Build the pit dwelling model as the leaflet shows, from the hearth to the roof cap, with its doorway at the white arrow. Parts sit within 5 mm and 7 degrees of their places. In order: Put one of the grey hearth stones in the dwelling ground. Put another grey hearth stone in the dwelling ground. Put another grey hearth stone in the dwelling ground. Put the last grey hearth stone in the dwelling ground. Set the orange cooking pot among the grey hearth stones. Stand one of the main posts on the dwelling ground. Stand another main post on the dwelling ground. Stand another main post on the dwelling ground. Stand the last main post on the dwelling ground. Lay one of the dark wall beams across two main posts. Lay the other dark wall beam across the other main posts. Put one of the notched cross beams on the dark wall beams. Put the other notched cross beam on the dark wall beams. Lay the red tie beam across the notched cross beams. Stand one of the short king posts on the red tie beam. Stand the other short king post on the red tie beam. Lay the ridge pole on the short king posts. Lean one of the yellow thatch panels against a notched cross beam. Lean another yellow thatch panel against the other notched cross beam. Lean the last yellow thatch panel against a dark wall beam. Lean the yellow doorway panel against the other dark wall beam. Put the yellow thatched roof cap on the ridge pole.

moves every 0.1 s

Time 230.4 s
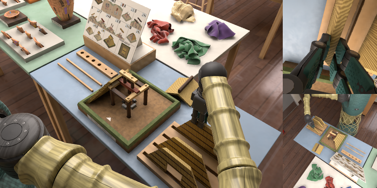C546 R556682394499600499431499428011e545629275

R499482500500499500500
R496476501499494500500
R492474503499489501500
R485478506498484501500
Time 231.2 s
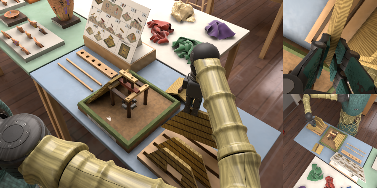C546 R547669398498600495457494410011e549628283

R474495510498482501500
R474496509498483501500
R474498510497482500500
R475499511497482500500
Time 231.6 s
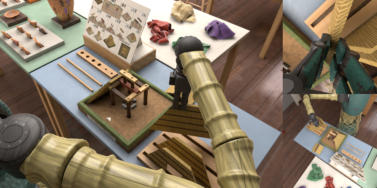C546 R535667403499600490486490401011e551627291

R476499510498483500500
R477500509498483500500
R477500509498483500500
R477500510497482500500
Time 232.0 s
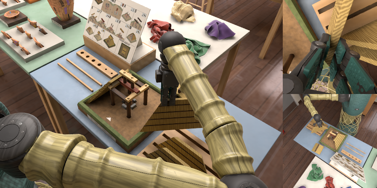C546 R524667407502599487513487402011e554626299

R477500510497482500500
R476500510498482500500
R474499510498483499500
R474500510498483499500
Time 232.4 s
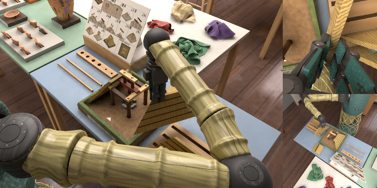C546 R515667411506599485536484408011e556625310

R475501510498483499500
R476502509498483499500
R476502509498482499500
R478505509498483499500
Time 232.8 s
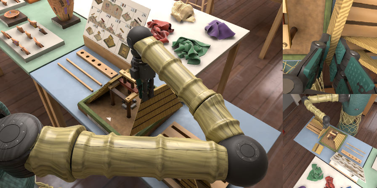C546 R505668415511598484558480421011e557624322

R482507508499485499500
R489505504499491499500
hold
hold
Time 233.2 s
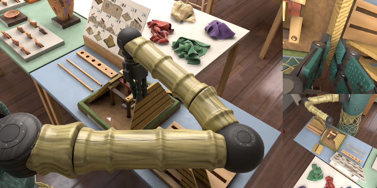C546 R499671418516597484571478433011e557623328

hold
R501504501501500501500
R502509502
R502510501
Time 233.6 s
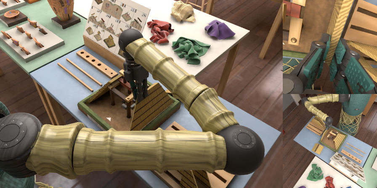C546 R499673418514598485571479433011e557624327

R499509501e501506502
R497508502499500498500
R495507504497500497500
R492505507495500495500
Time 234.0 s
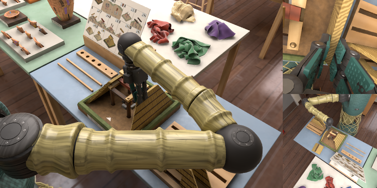C546 R499676419517597483571476433011e557625330

R489506509493500493500
R489507510492500493500
R490507509493500493500e495496538
R491507507494499494500e495494533
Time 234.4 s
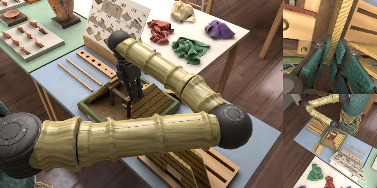C546 R494678424527593474567462436011e556624347

R493506505495499495500e496495525
R497504502e497498513
Re499498502
R501502499500500500500
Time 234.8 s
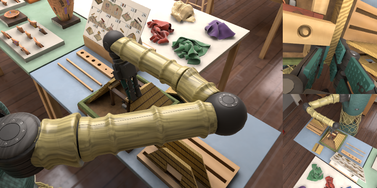C546 R492679425531590470566457438011e555623353

hold
hold
R500499500
R500499500
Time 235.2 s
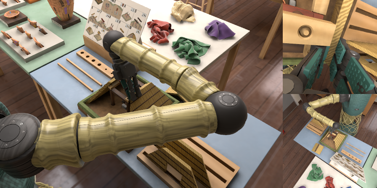C546 R492679425531590470566456438011e555622354

hold
hold
R499500500500500500514
R499500500500500500509
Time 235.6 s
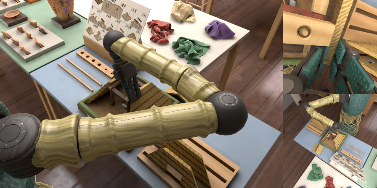C546 R492679425531590470566457438015e555622354

hold
hold
hold
R497499503498500498500
R494497506496500495500e495488522
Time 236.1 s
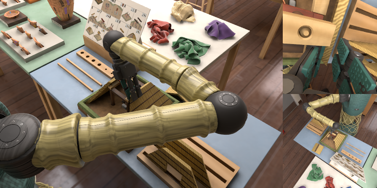C546 R492679425531590469566456438021e555622355

R491497508495500494500e492482529
R491497507496500495500e493482524
R493495506497500498500e494484517
R495492505e495487511
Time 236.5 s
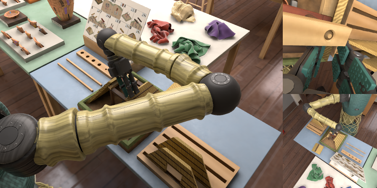C546 R489677429538585463562447442021e552615365

R497493503500500500500e497491505
hold
hold
hold
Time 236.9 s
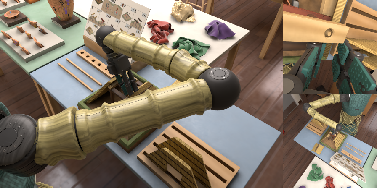C546 R488676429538585463562447442020e551612367

R499486500501502500500e499485497
R500472499501505501509e498473493
R503465495503510502500e501473481
R507467490504515504500
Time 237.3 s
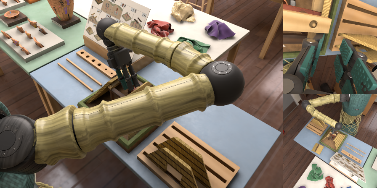C546 R488668429535586463559449438029e551604362

R514475483504517504500
R519482478504518503500
R521489475505518503500
R521494473505517503500
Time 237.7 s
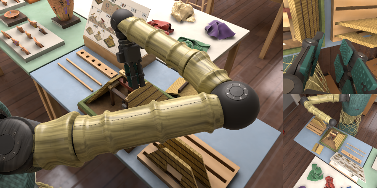C546 R496658420519591462541458419029e555607343

R521499473505517502500
R522502473505518501500
R522504473505517501500
R522505472506517501500
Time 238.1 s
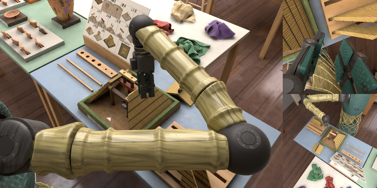C546 R506658408507594467520466408029e557618321

R522505473506517501500
R522505473505517500500
R522506473505517499500e491528452
R522506473505517499500
